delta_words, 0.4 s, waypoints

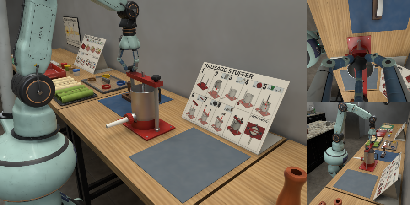R -113 299 1115, 0 100 0, 100 0 6, 32, tips 0 -23 146, 22 12 146, -21 12 146. Base. Camera 566, -1 40 92, 100 3 0

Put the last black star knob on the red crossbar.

R right 2 down 1 cw 44 close 15t499515493i483494493m519487490 B500500500
